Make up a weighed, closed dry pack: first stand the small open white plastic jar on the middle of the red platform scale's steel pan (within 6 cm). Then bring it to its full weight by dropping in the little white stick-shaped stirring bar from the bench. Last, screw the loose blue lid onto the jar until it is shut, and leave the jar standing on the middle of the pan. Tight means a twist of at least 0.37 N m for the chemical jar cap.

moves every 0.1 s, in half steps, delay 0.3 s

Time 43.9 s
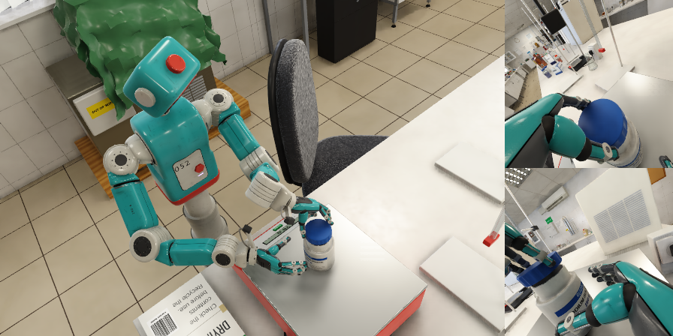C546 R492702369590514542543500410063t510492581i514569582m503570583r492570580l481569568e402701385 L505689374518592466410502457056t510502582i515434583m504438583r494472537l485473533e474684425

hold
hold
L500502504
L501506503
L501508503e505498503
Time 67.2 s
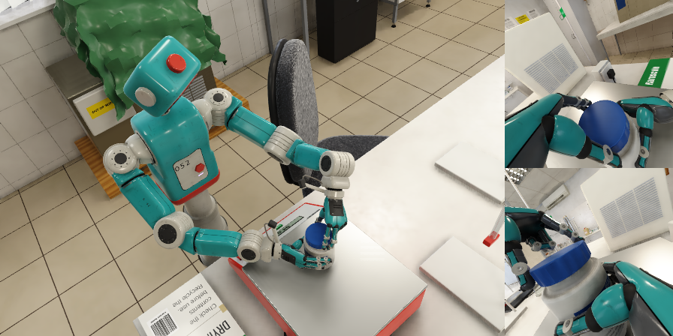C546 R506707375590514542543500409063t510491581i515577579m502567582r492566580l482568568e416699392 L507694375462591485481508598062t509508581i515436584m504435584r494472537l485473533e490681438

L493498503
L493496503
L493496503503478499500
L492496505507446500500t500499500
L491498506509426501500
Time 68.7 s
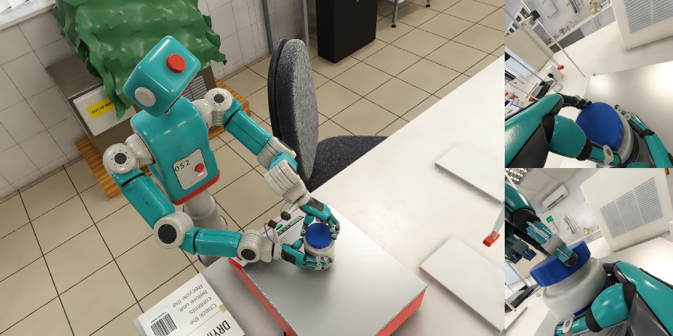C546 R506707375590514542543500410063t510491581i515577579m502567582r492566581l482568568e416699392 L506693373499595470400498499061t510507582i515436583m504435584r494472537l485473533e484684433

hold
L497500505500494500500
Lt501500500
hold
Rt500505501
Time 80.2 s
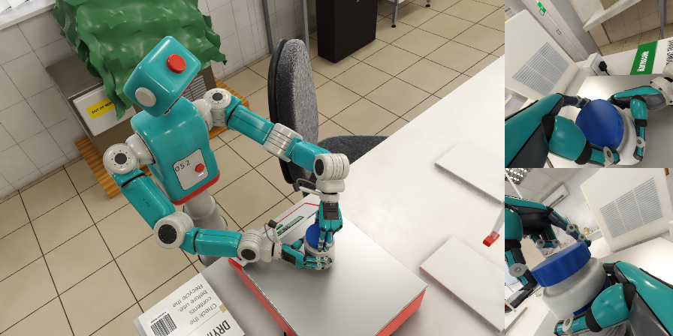C546 R506707375590514542542500409063t511492581i515577579m503567582r492566581l482568568e416699392 L506695375474597498491500600061t510504581i516433583m504433583r494473537l486473534e490677437

hold
hold
Li500501500
hold
hold
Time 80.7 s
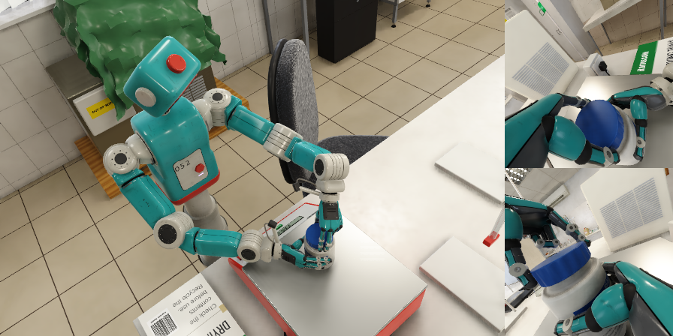C546 R506707375590514542542500409063t511492581i515577579m503567582r492566581l482568568e416699392 L506694375474597498491500600061t510504581i516434583m504433583r494473537l486473534e490677437

Li499502500
hold
hold
hold
hold
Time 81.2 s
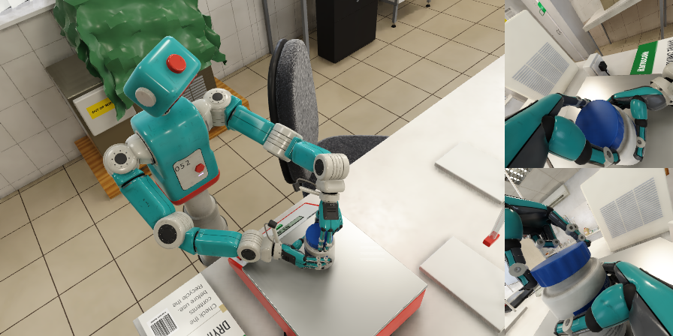C546 R506707375590514542542500409063t511492581i515577579m503567582r492566581l482568568e416699392 L506694375474597498491500600061t510504581i515434583m504433583r494473537l486473534e490677437

Li500501500
L495498504
L495494504
L495492504503480499500
L494494506503448499500i500500499
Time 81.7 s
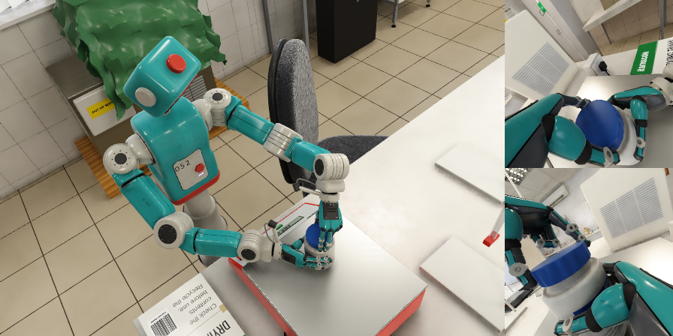C546 R506707375590514542543500409063t511492581i515577579m503567582r492566581l482568568e416699392 L506694375474597498491500600061t510504581i516434583m504433583r494473537l486473534e490677437

L493496507500426500500
L494498506498420499500i500499499
L495498504501420498500t501499500
L495498504500420500500i499498499
L495498504500420500500t502500500
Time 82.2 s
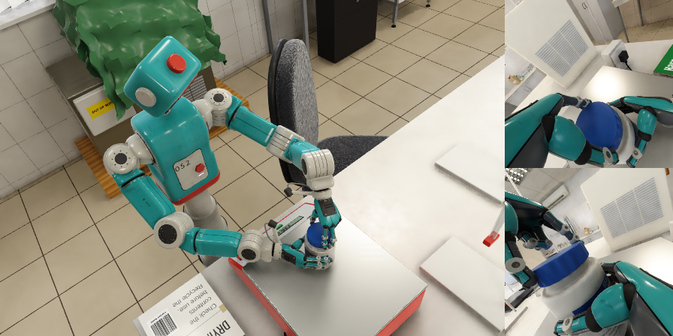C546 R507707375590514542543500410063t511492581i515577579m503567582r492566581l482568568e416699392 L506694375478597487446499584060t509504581i516435583m504433583r494473537l486473534e491683441

L495498504500420500500i499497499
L495500504501418498500i499497499
L493504503501420498500t500501501
L494504501501440498500t499502501i499498499
L496502502500472500500t499502500i500499500
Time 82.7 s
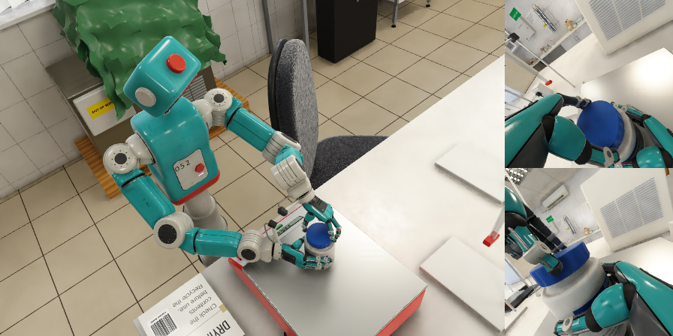C546 R506707375590514542543500410063t511492581i515577579m503567582r492566581l482568568e416699392 L506694374493597477403499525060t511504581i516433583m504433583r494473537l486473534e487684436

hold
Li500501500
hold
hold
L496498502
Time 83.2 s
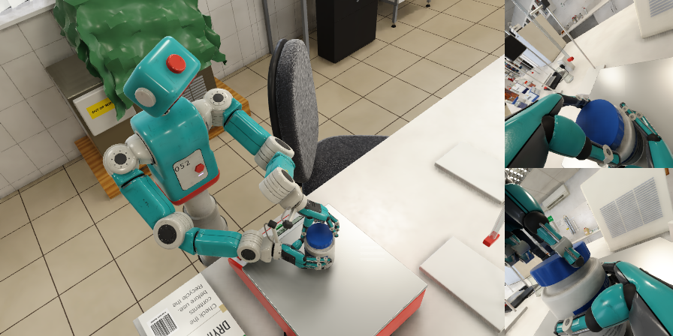C546 R506707375590514542543500410063t511492581i515577579m502567582r492566581l482568568e416699392 L506694374499597476400499498063t510506582i515433583m504433583r494473537l486473534e484683432

L494498501t500501500m500497500r500500501l500500501
Li500498500r499500503l500501502
hold
hold
Lr500500501l500500501
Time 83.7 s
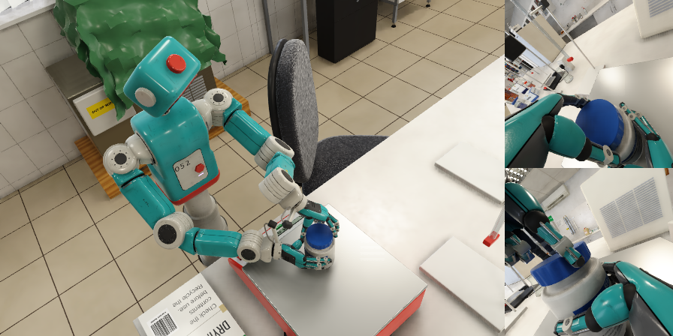C546 R506707374590514542543500409063t511492581i515577579m502567582r491566581l482568568e416699392 L506694374499597476400499498063t509507581i515433583m504431583r494473538l486473535e483683432

Lr500500501
Ll500500501
hold
hold
hold
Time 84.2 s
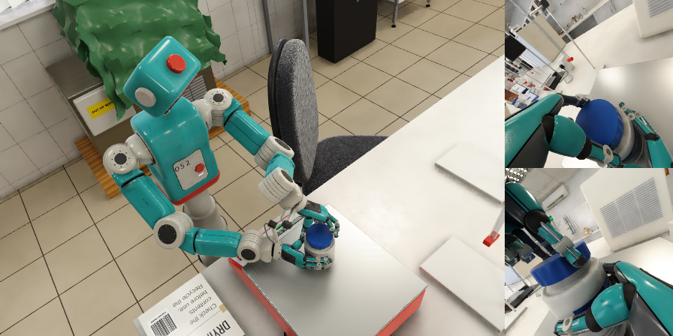C546 R506707375590514542543500409063t511492581i515577579m502567582r491566581l482568568e416699392 L506694374499597476400499498063t509507581i515431582m504430583r493473541l486474536e483683432

hold
hold
hold
hold
hold
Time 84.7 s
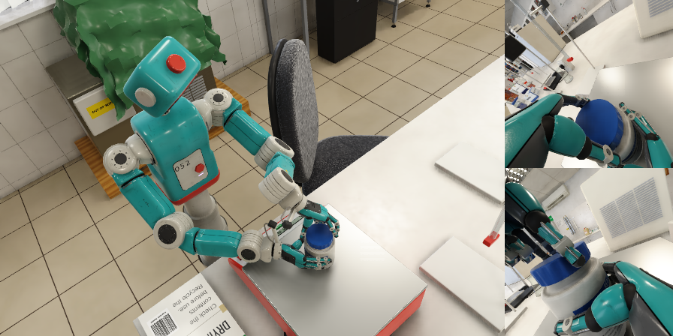C546 R506707375590514542543500409063t511492581i515577579m502567582r491566581l482568568e416699392 L506694374499597476400499498063t509507581i515431582m504430583r493473541l486474537e483683432

hold
hold
hold
hold
hold
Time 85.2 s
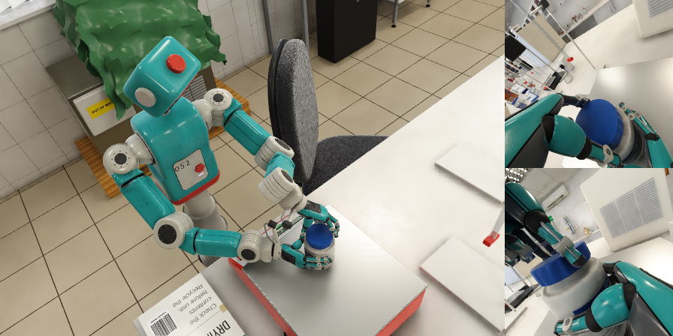C546 R506707375590514542543500409063t511492581i515577579m502567582r491566581l482568568e416699392 L506694374499597476400499498063t509507581i515431582m504430583r493473541l486474537e483683432

Lt500493501i500504501m500505500r500500503l501501503
Rt499504501 L496498502
Li500503500r500500502l500500502
Lt500501500i500499500m500504500
Rt500505501 Lm500504500
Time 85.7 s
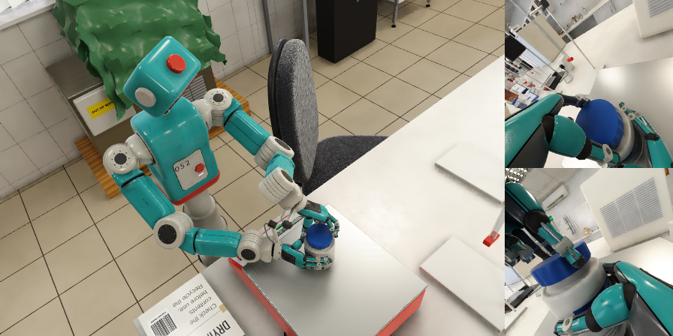C546 R506707375590514542543500409063t511492581i515577579m502567582r491566581l482568568e416699392 L506694374499597476400499498059t510503582i515433583m504434583r494474543l486475539e483683432

Lt501498501i500502501m500499500
Lt501483501i500510502m500506500r500500499l500500499
Lt502468498i499517502m500514499r500500498l501500498
Lt502461493i499521501m500520497
Lm500521496r500500498l501500498
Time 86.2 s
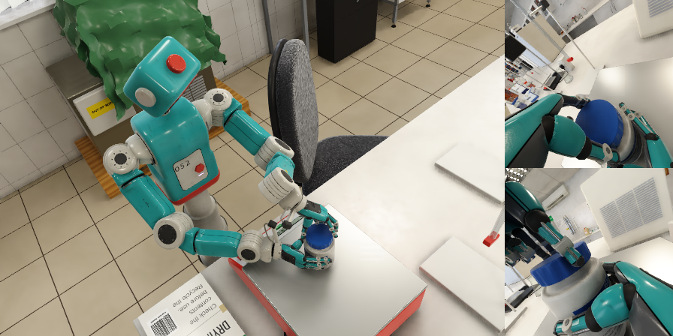C546 R506707374590514542543500409063t512492581i515577579m502567582r492566581l482568568e416699392 L506694374499597476400499498058t510502583i516433583m504435583r493473544l486474539e483683432

Rt499505501m500498500r500498500 Li498520500r500500498
Rt500515501m500489500r500490500 Lm500521497l500500498
Lm500520497r500500498
Rt501513501m500488501
Rt500511501m500487501r501489501
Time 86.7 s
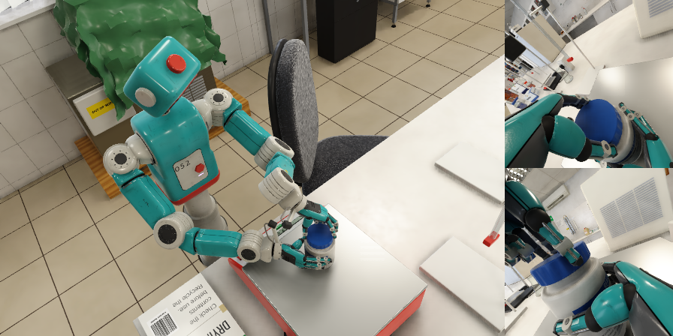C546 R506707375590514542543500410063t512493581i515577579m502567582r491566580l482568568e416699392 L506694374499597476400499498053t510500583i516436583m504436583r494474540l486474536e483683432

Lt500464493i498519501r500500498l500499499
Rt499511501i499501499m501487500
hold
hold
hold
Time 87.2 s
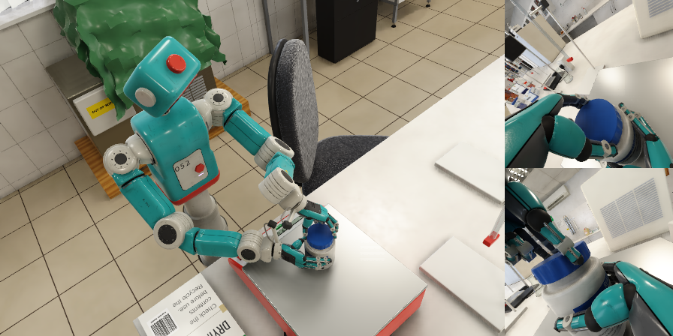C546 R506707375590514542543500410063t513494581i514577579m502567583r492566580l482568568e416700392 L506694373499597476400499498053t511499583i517435583m504436583r494474538l486473535e483683432

L497498505500516500500
L498500503500532500500
L498500503500536500500e518502521
L498500503500538500500
L500500504500538500500
